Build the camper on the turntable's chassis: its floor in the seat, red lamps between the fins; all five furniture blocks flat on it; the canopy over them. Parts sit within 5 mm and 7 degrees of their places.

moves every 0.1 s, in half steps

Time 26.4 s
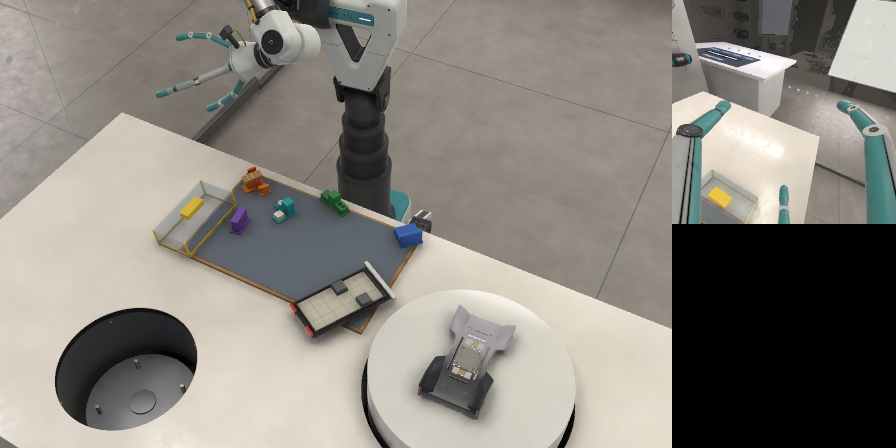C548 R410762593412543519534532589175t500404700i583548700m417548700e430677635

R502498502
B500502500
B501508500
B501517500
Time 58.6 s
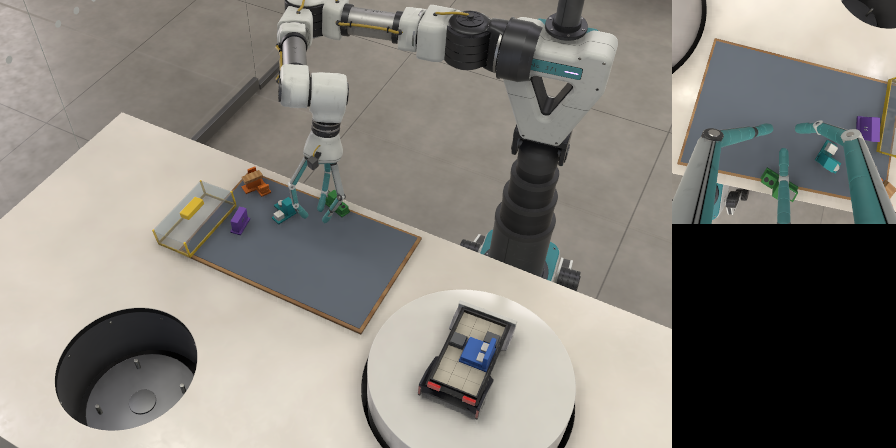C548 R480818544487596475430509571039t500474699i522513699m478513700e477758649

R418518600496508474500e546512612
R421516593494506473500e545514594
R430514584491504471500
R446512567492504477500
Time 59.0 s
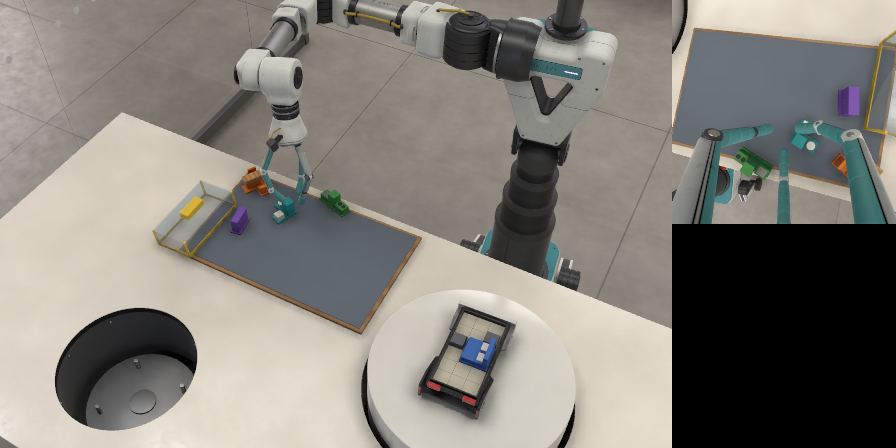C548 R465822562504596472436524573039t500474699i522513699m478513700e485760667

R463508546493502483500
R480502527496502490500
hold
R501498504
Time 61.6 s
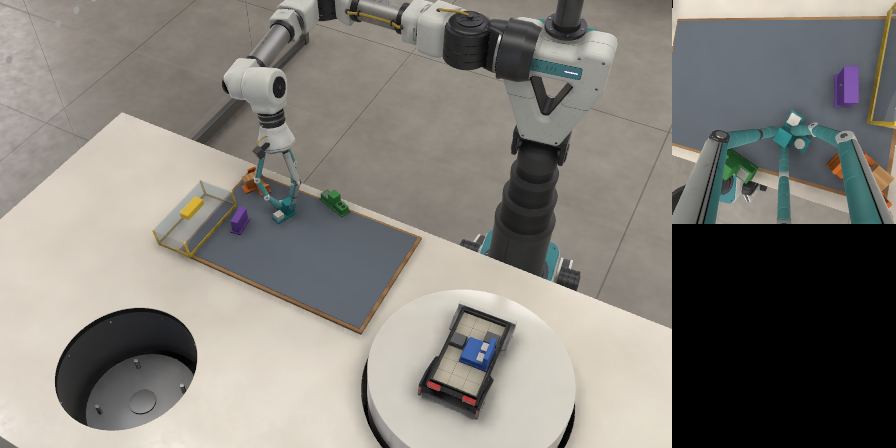C548 R461832566510595470439530573023t500483700i516509699m484509699e487760671

Rm506497498
Rt500504499
R504490501i494497498
R504482501
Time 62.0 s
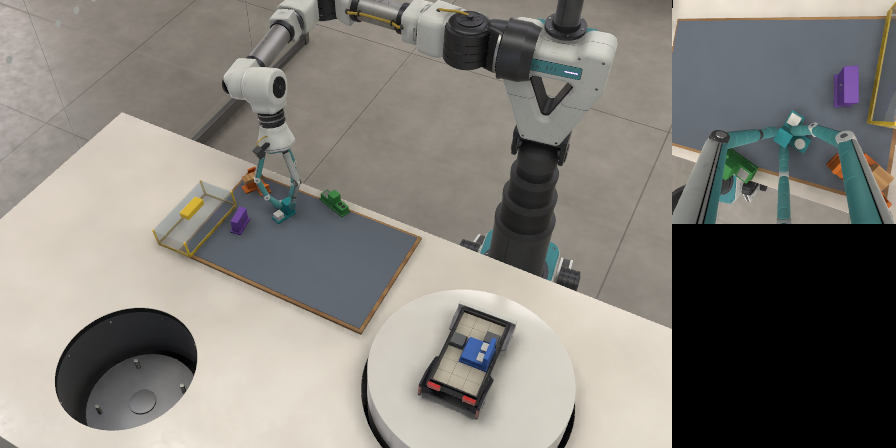C548 R462832566510595470439530573023t500483699i516509699m484509699e487760671

R504468499
R502456500
R502448500
R502446502e497506496
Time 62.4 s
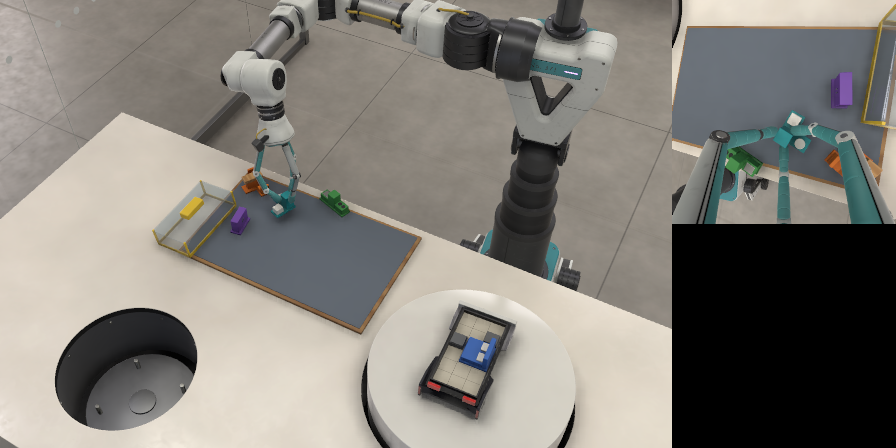C548 R461825566510595470439530573022t500483699i516509699m484509699e487760671

R504456501
R504470499
R502484500
hold
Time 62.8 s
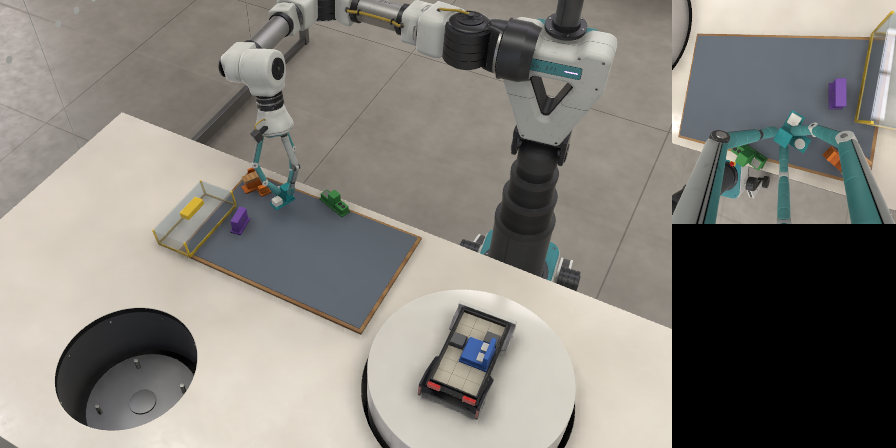C548 R462820566510595470439530573022t500483699i516509699m484509699e487760670

hold
hold
R511494492500502502500
R519492479501506506500
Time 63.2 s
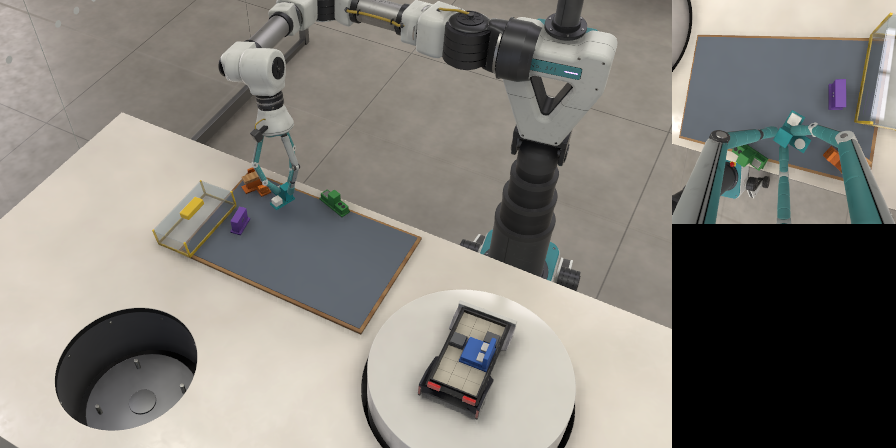C548 R462819565509595470439529574022t500483699i516509699m484509699e487760670

R536488456504512514500m507498498
R553484435507518519500
R567478413509524521500
R577476399507528521500
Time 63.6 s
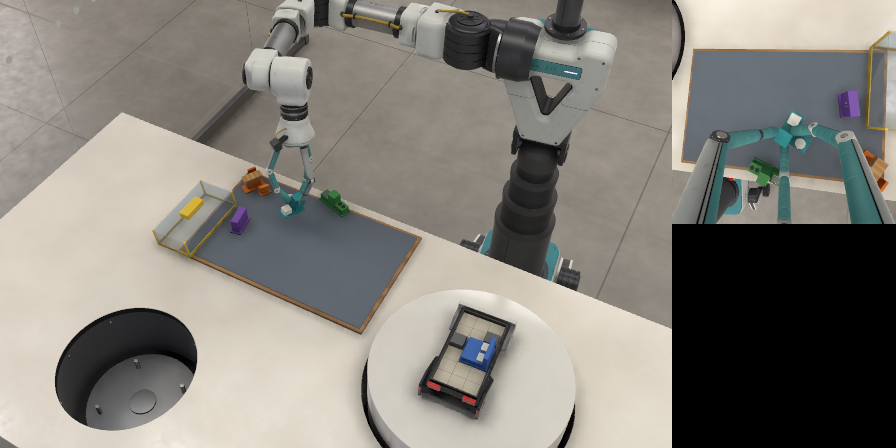C548 R470817553495596474446520582022t500484699i516509699m485509699e482759662

R580474390503530520500
R582474390499530516500
R580472390496528511500i493498498m506497498
R580474392493528505500e474482374
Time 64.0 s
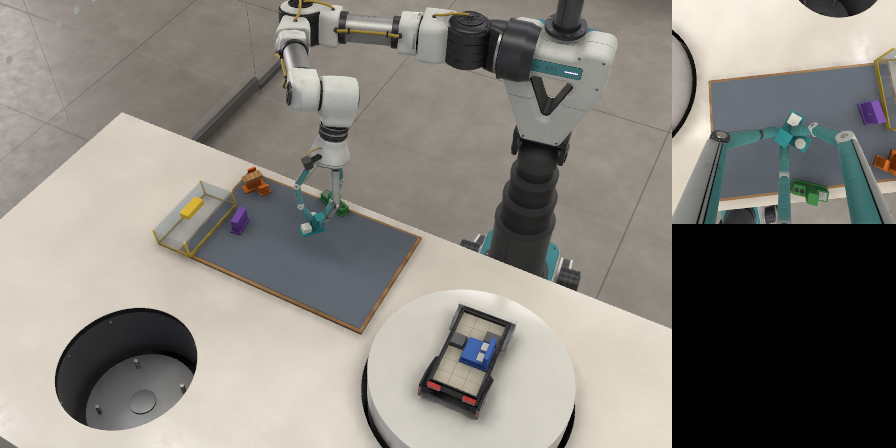C548 R484812533482595476460515590022t500484699i516509699m485509699e474757638

R578474393490526498500
R577474393489526494500
R575474393488524490500
R574474391488524488500
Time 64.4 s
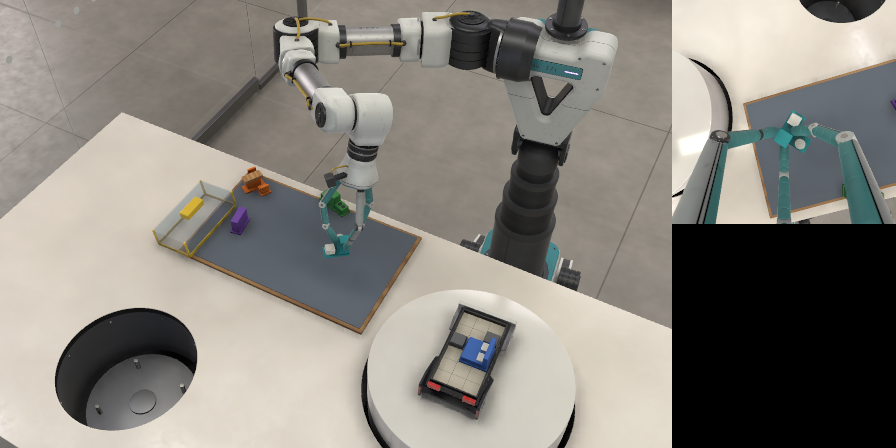C548 R497808513482594473475523594022t500484699i516510699m484509699e472754614

R577474393488524486500
R577474393488524486500e520484394
R577474393488524486500
R574472391490524485500
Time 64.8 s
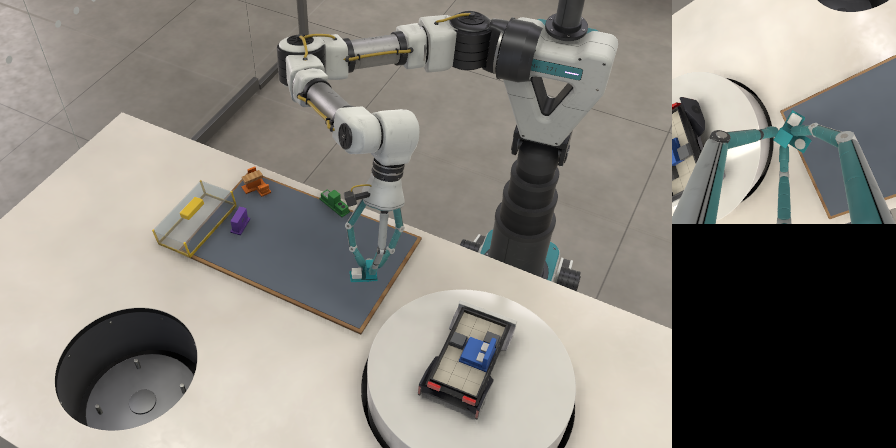C548 R511804493486594469493530595022t500484699i516510699m484509699e476751593

R575474393490524485500
R575474393492524485500
R577474393492524485500
R576474391494524487500
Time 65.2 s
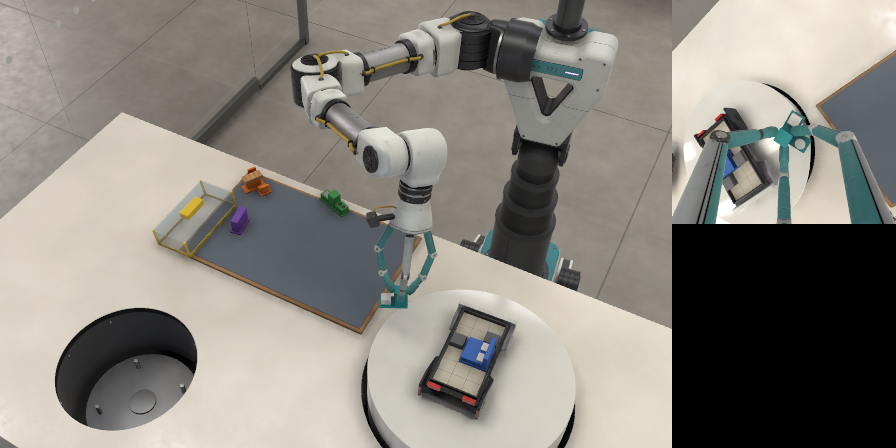C548 R524800473490594467510534593022t500484699i516510699m484509699e484749573

R578474391496526490500
R578474391501526492500
R578472391504528497500
R578472391504528501500
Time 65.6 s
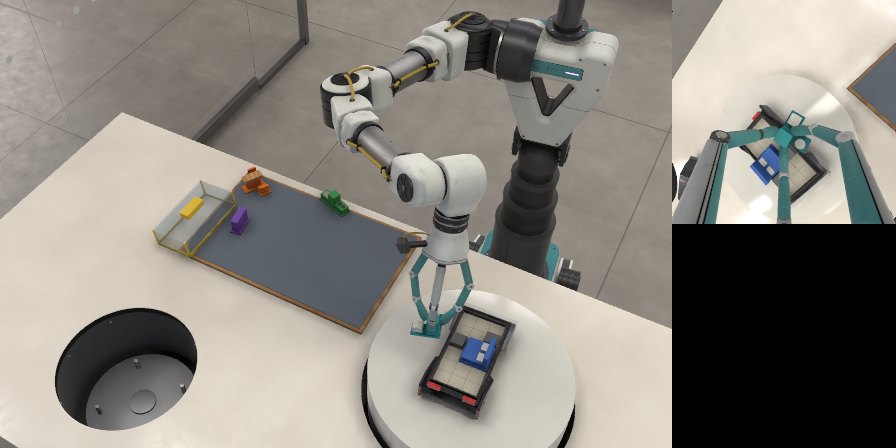C548 R537796453489595470527531591022t500484699i516510699m484509699e500746553

R578474391507528505500
R575480395507526509500t500503499m507498498
R563490411505522509500
R550504433504518510500
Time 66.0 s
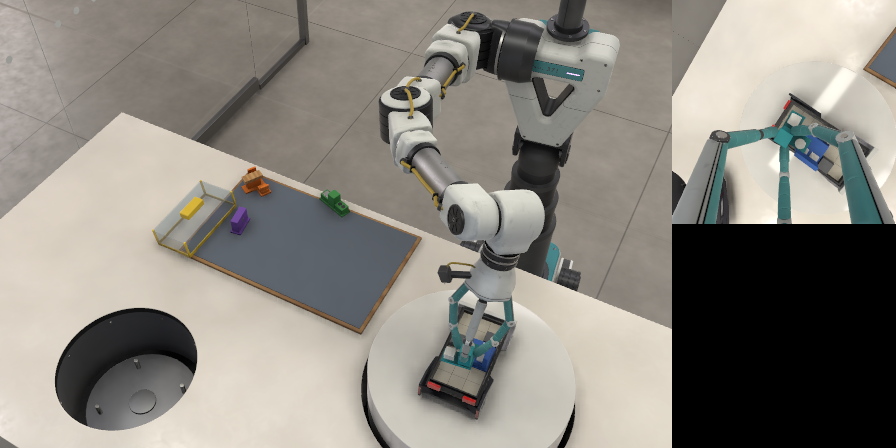C548 R550793435481596478540528587022t500484699i516510699m485510699e527740534

R528522461501512508500
R513536482
R503542495
R502540502
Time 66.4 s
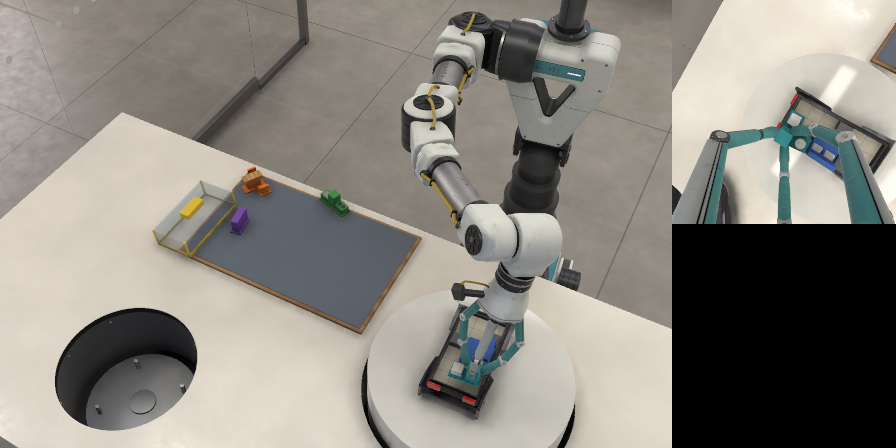C548 R552800431478595480543528586022t500484699i516510699m485510699e537742530

R503530504
R504520501
hold
hold
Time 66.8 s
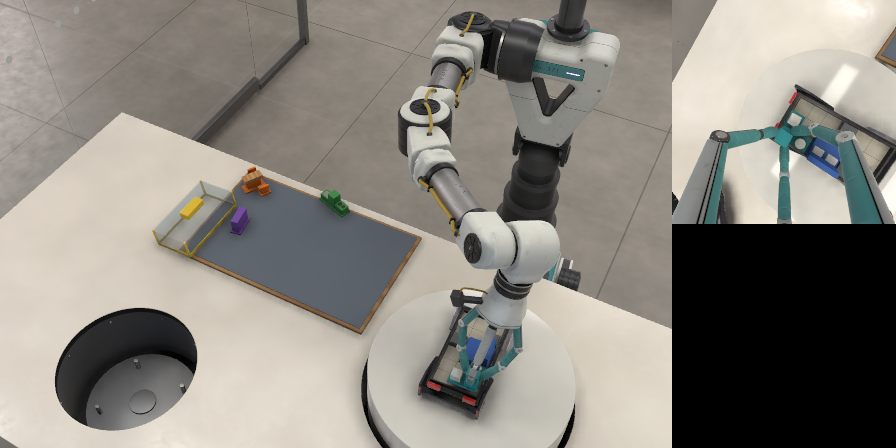C548 R552803431478595479543529586022t500484699i516510699m485510699e536744530

hold
hold
hold
R503498504
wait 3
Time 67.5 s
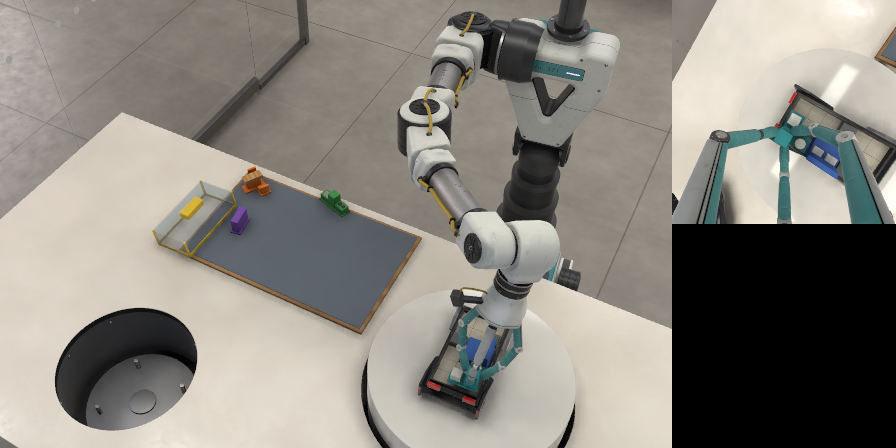C548 R552803432478595479543529586022t500484699i516510699m485510699e536744530

R502500502502502500500
R500504502504502497500
R502506502
R502508502
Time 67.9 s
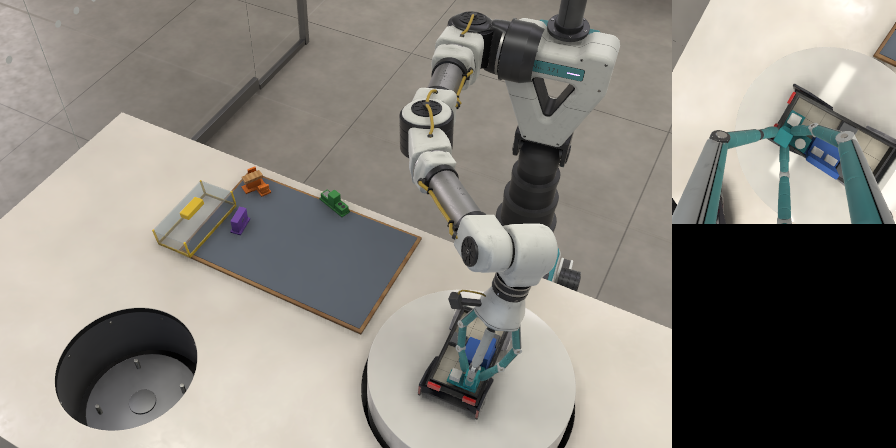C548 R552805432479596481544527586022t500484699i516510699m485510699e537745529

R504508501
R502510502
R504508501
R504506501
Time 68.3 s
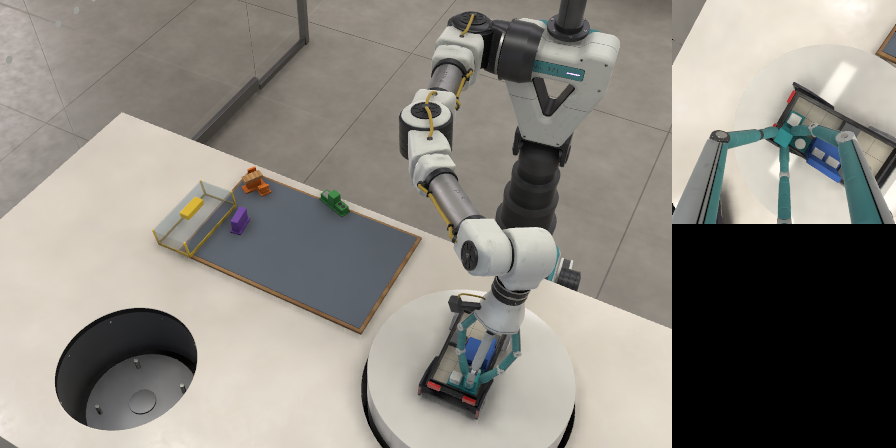C548 R552807432479596481544527586022t500484699i516510699m485510699e536746529

R504502499t500502499i493498498
R504502499
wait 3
Rt500501500i497499499m503499499
Rt500501500i500500501m501500500
Rt500499500i501500500m499500500
Rt500498500i501501500m499501500
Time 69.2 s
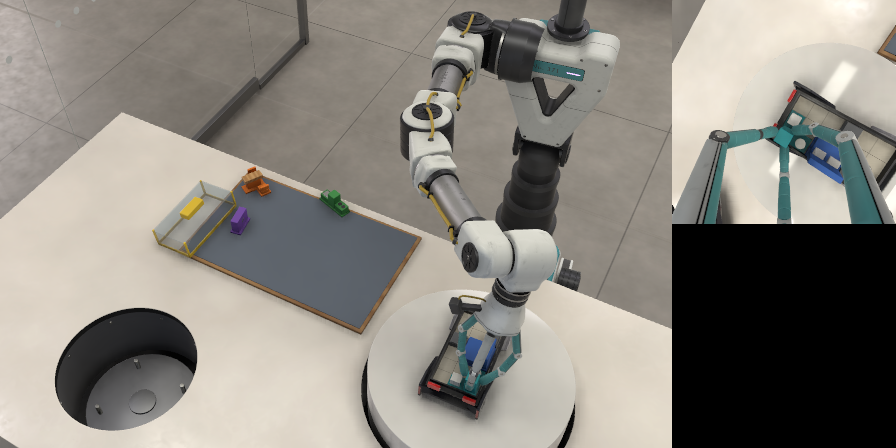C548 R552807431479596481544527586024t500483699i517510700m484510699e537746529

Rt500497500i502501499m498501500
Rt500497500i502502500m498502500
Rt500497500m498501500
hold
R503494504t500498500i501500500m499500500
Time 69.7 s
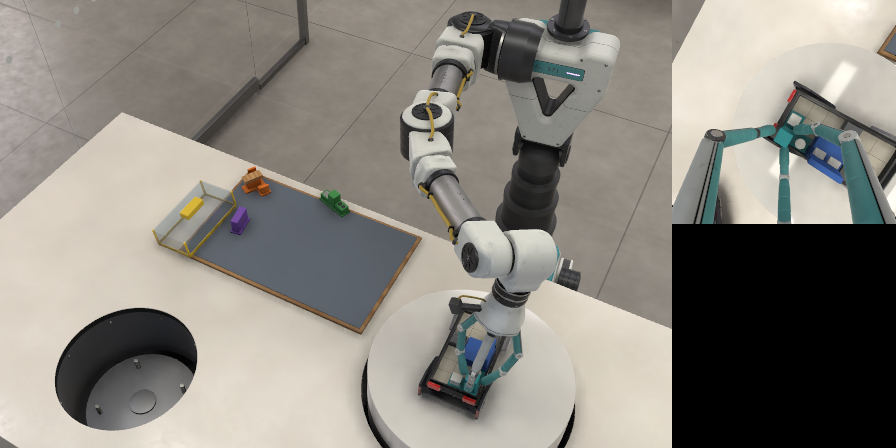C548 R552807431479596481544527586031t500478699i519512700m481512700e537747529

R503490504m499500500
R503478504
R503466504500502500500
R498460514498504498500
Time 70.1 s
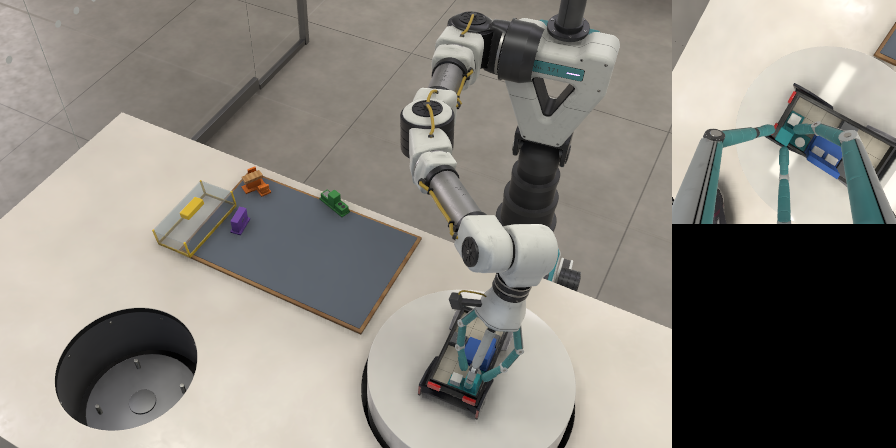C548 R552804431479596481544527586033t500477699i520512700m480512700e537745529

R489464532493508495500
R476476556488514490500t500497500i502501500m498501500
R462490583485520484500
R455504604483524480500
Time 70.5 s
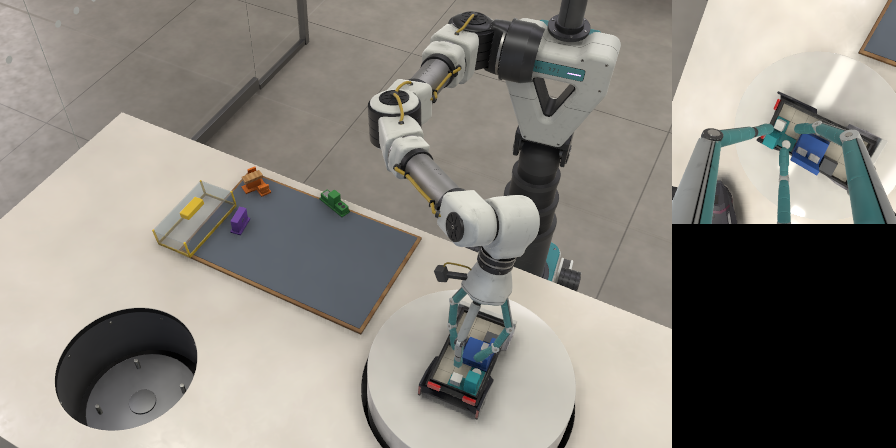C548 R547800442483595475554530579037t500474699i522513700m479512700e522744536

R451514617482526478500
R452518621484528478500
R452518621489530479500
R452520619491532481500e405524608
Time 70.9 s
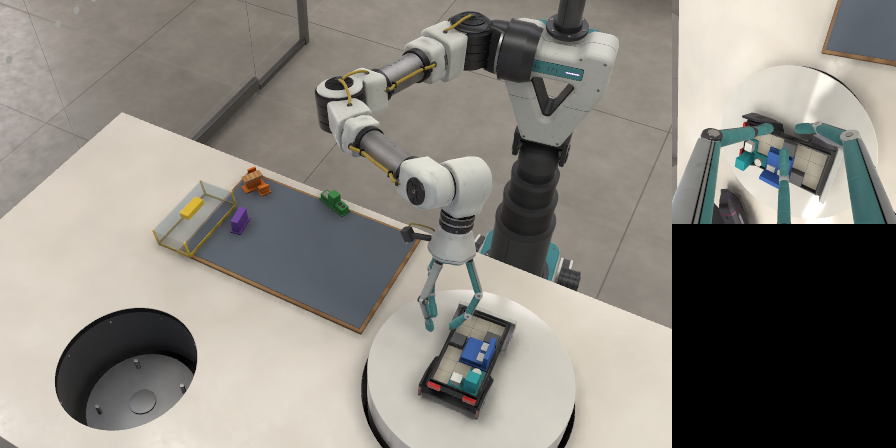C548 R538803463490594467570530565038t500474699i522513700m478513700e497750555

R453518617494532485500
R454520619496532488500
R456520618500530490500
R453520617503532491500
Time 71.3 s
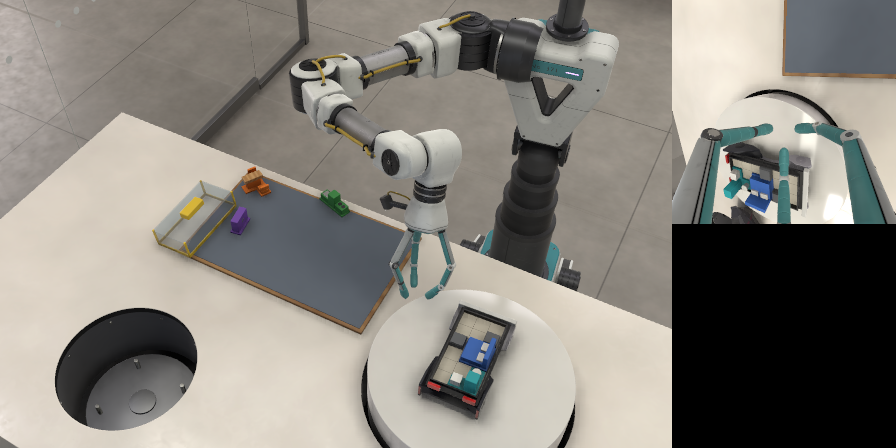C548 R529807484490594466584526548038t500474699i522513700m478513700e483753575

R453518615503532493500
R453518615503532495500
R453518617503532495500
R453518617503534495500
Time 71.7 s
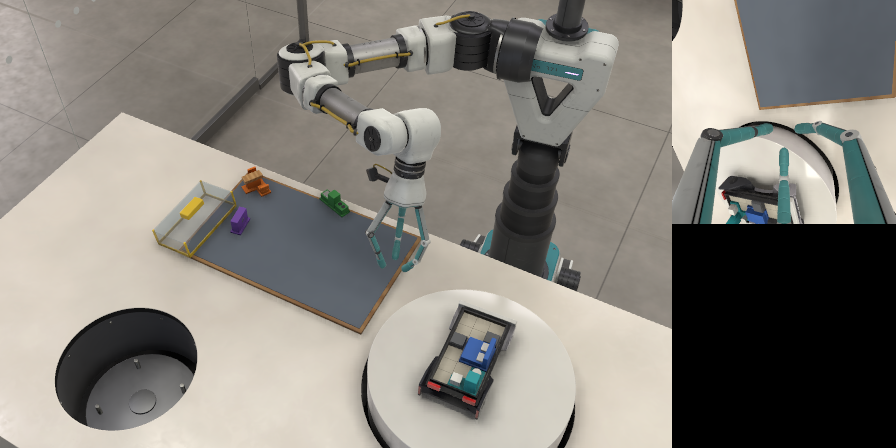C548 R520811505487594469593523530038t500474699i522513700m478513700e476756593

R453518617501534496500
R455518614501534496500
R455518614502532498500
R455518614504532497500
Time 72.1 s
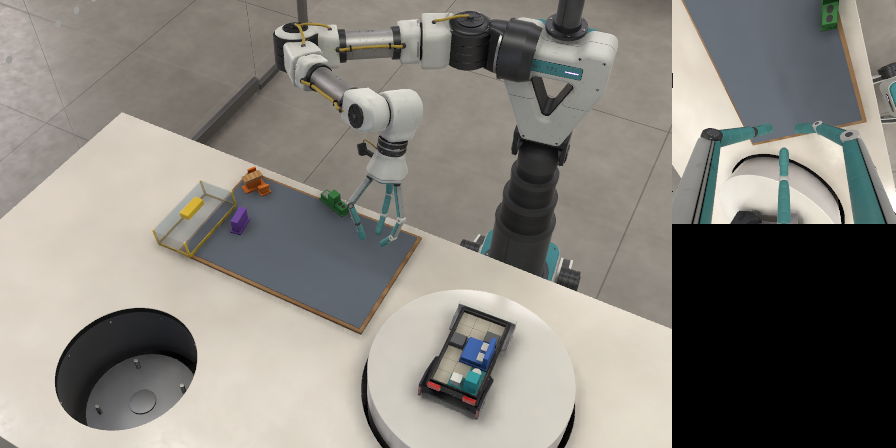C548 R512814523484595472597520513038t500474699i522513700m478513700e472757614

R453518615504532497500
R453518617504534497500
R453518617504534497500
R455518614504534497500
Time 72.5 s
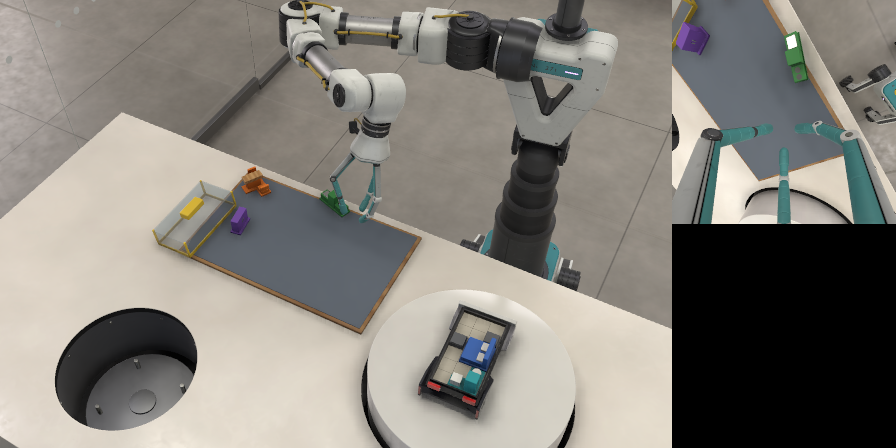C548 R501818547480595478598518490038t500474699i522513700m478513700e474758638

R453518615501534496500
R456516608499530496500e552500640
R461514599499528494500
R472510577499522494500
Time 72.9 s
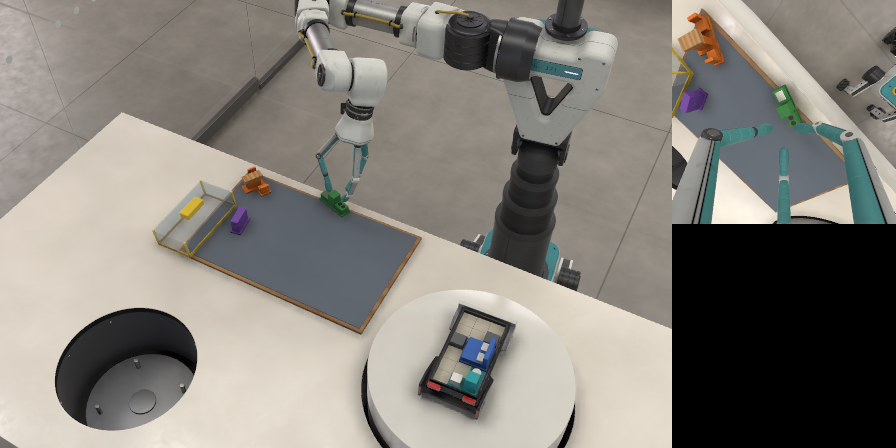C548 R493822566479596481595515472038t500474699i522513700m478513700e482758662

R480508554499516496500
R488504530
R496500513
hold
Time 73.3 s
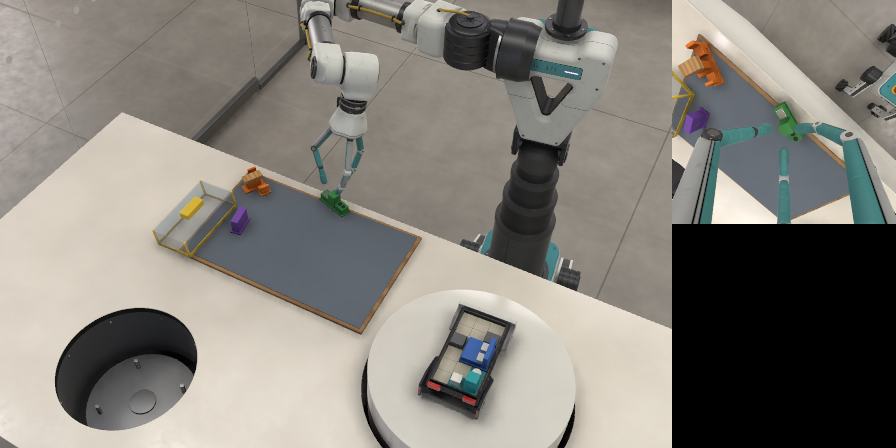C548 R490823572479596482593514467038t500474699i522513700m478513700e487758671

hold
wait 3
R502496498
hold
hold
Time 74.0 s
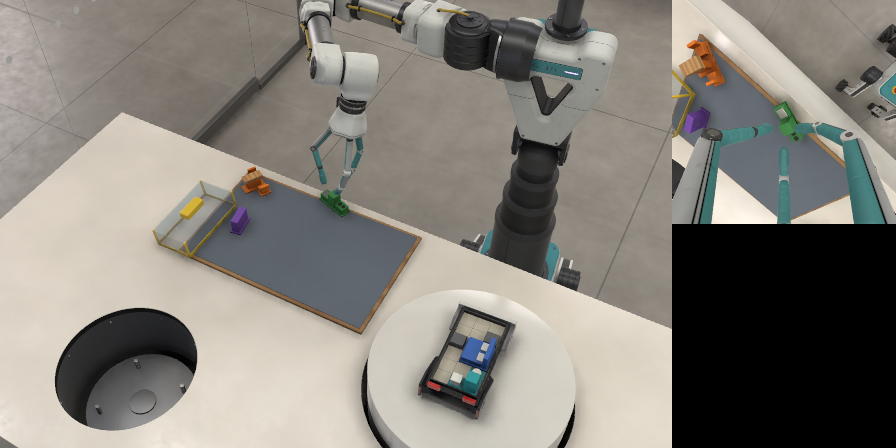C548 R490823571479596482593514467038t500474699i522513700m478513700e487758671

hold
hold
R502504500
R502510498
R500520498498502500500
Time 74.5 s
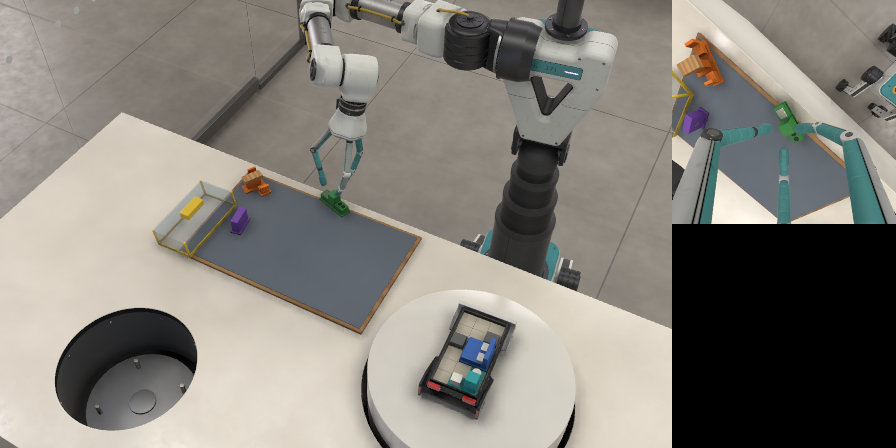C548 R490824571479596482593514467038t500474699i522513700m478513700e487758671

R500526498
R502530500
R502528500t500502500i497498500m503498500
R502522498t500504500
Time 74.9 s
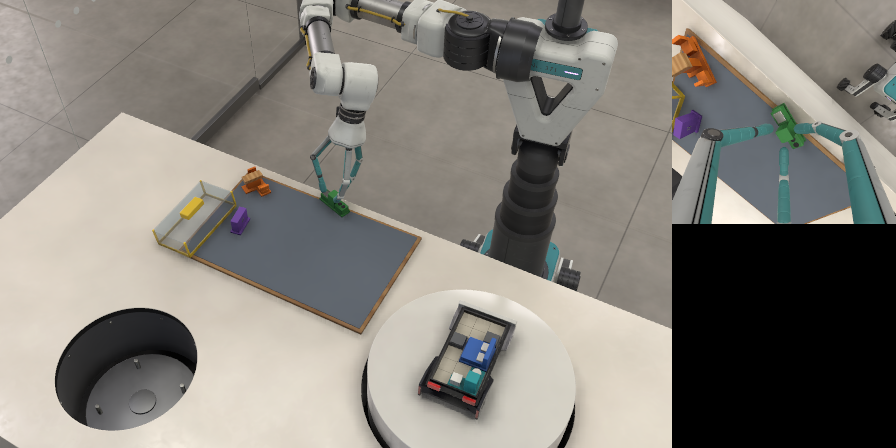C548 R489830571479596481593514466035t500476699i520512700m480512700e487757671

R502514500t500501500i498499499m502499499
Rt500504499i494497498m506497498
Rt500501500i499499500m501499500
Rt500503499i496498499m504498499
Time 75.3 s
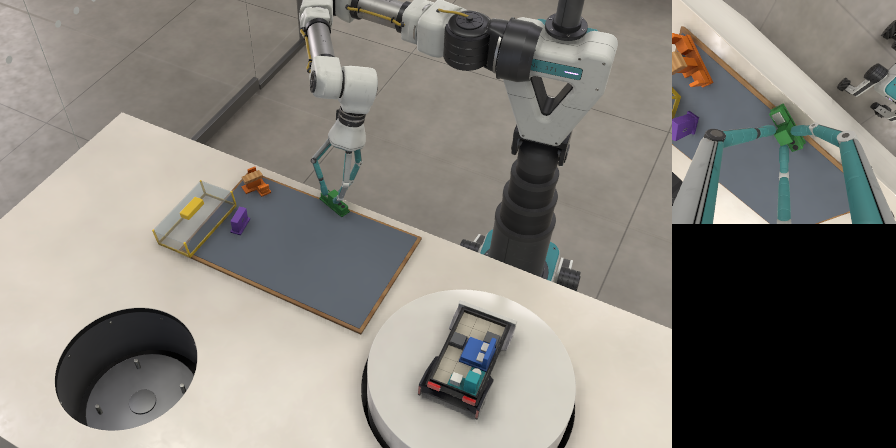C548 R489831570479596481593514466027t500479699i517510699m483510699e487757671

Rt500500501i502501501m498501501
Ri502501501m498501501
hold
hold
R502496502t500503500i498499500m502499500
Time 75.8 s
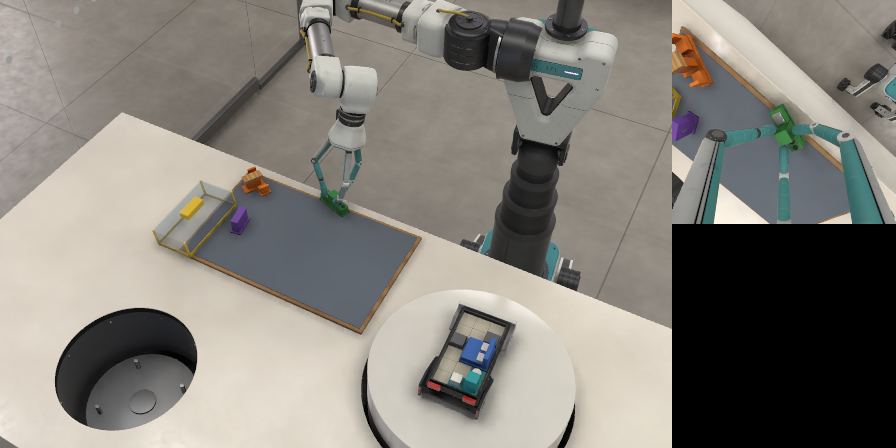C548 R489831570479596481593514466029t500479700i518510699m482510700e487757671

Rt500505500i496498500m504497500
Rt500505500i496497500m504497500
R504498501t500500499i496497500m501500500
Rt500504498i495497498m506497498
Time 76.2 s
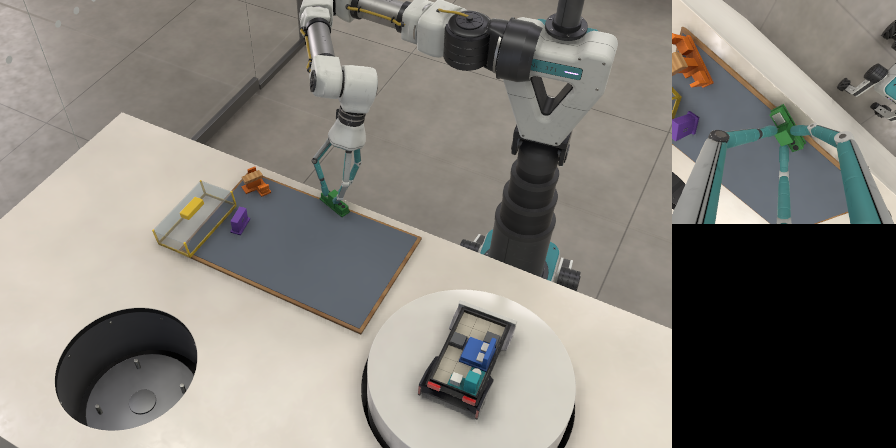C548 R489831571479596481593514466024t500481700i515509700m484510700e487757671

Rt500505499
Rt500505499i497499498m506496498
Rm505495498
R502496502
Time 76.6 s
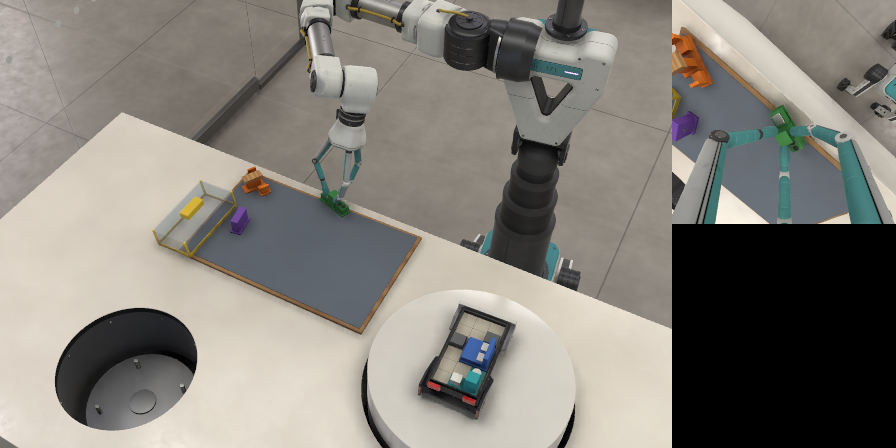C548 R489831571479596481593514466022t500483699i514509699m484510700e487757671

R502492502i496498499
R502484500
R502468500
R502456500
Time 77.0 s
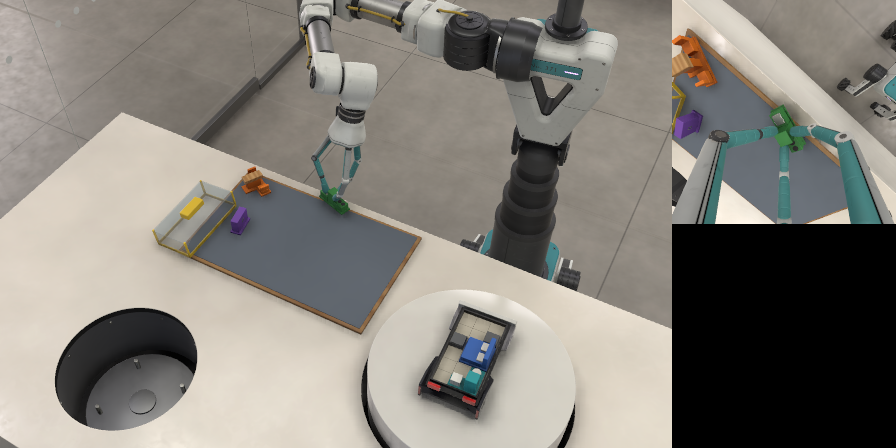C548 R489828571479596481593514466022t500483699i514509699m484510700e487757671

R504448501
R504448501
R504458499e501508504
R502470500
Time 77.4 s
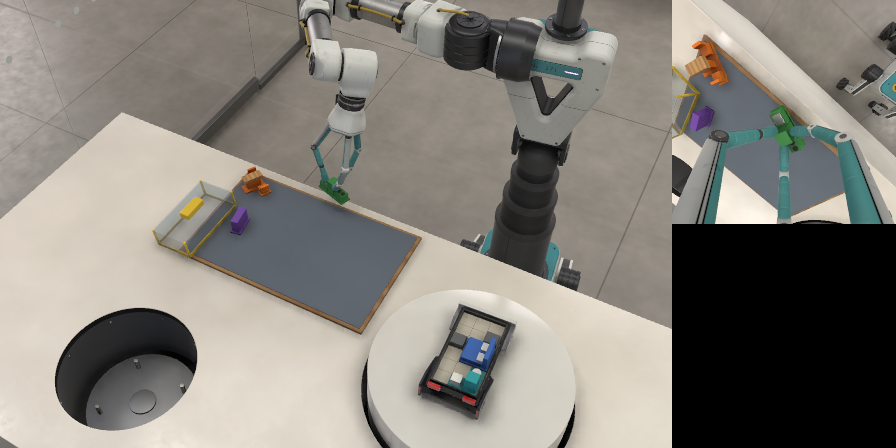C548 R489820571479596481593514466022t500483699i514509699m484510700e487757671

hold
R502492502500500500500
hold
hold
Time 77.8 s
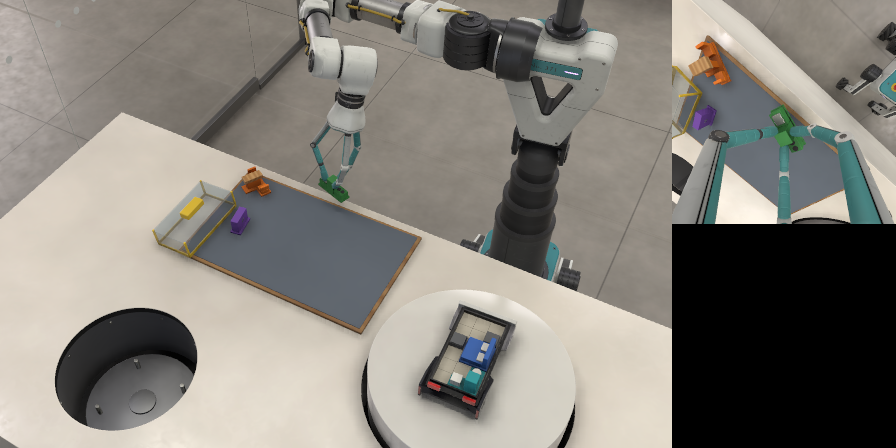C548 R489819571479596481593514466022t500483699i514509699m484510700e487758671

hold
R509494493i498498499m505494498
R517492481500498502500
R532486459500496502500
R543482441500494502500
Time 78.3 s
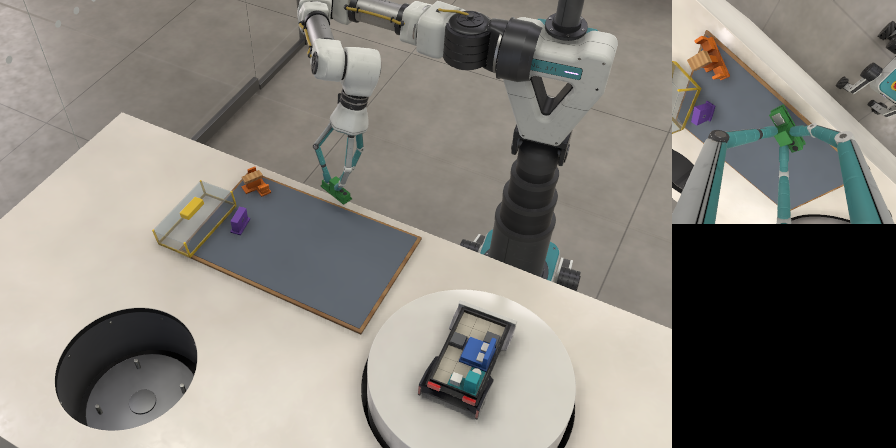C548 R491818568479596481593514467022t500482699i514508699m484509700e484758666

R556476420498492500500
R567472409496490501500
R572470402494488499500
R573470400494488499500
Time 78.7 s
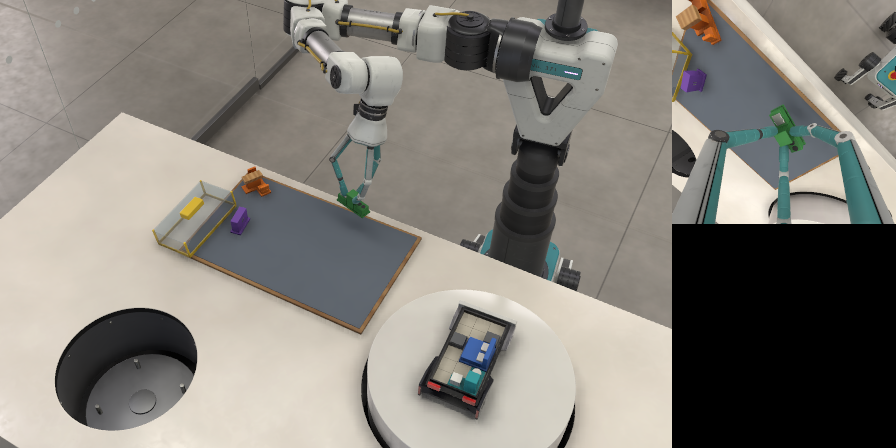C548 R501814554479596479595514471022t500482699i514508699m484509700e475757644

R573470400493488497500
R573468400493488495500e487490377
R571468400493488495500e496486381
R571468400495488495500e502486382
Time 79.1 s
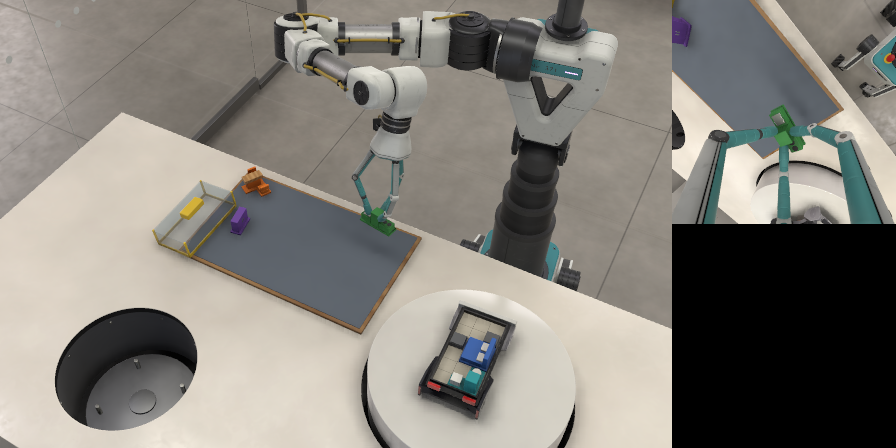C548 R515808533484595473597511479022t500482699i514508699m484509700e472756619

R571470400495486495500e509486387
R571470400495486495500
R571470400495488497500
R571470400495488497500
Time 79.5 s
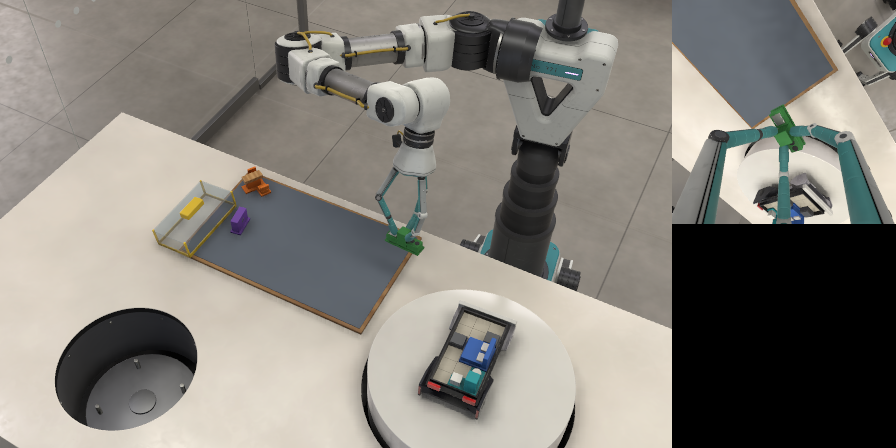C548 R528803514489595470599507487022t500482699i514508699m484509700e475753596

R573470400495488497500
R571470400496488499500i498499500
R573470400498490500500
R573470398501490504500e558476394
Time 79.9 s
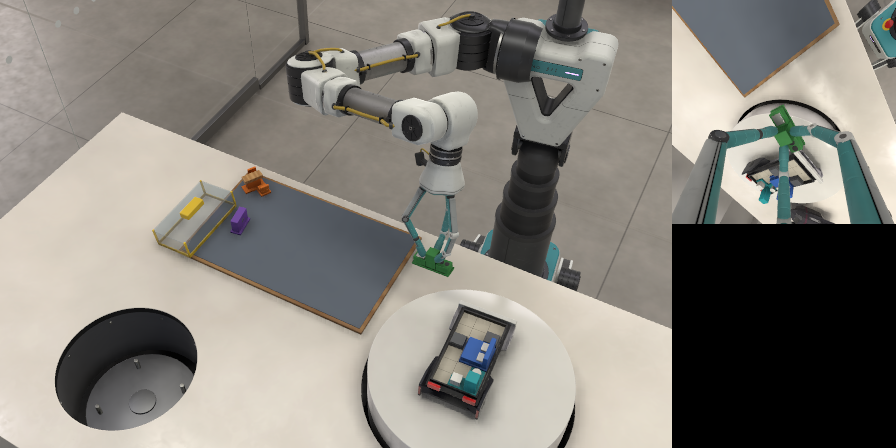C548 R541798496492595469600506494022t500482699i514509699m484509700e483750576

R575468397505490505500e569468394
R573468398505490507500
R572472402507490509500
R565480409508492511500
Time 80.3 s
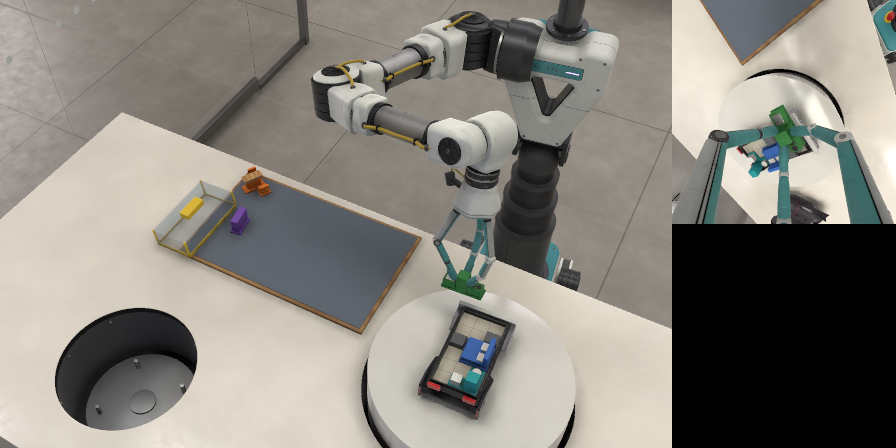C548 R554793477491596473600510500022t500482699i514509699m484509700e498744556

R553492427505494509500
R540506447503496508500
R524524472
R512538488500498502500
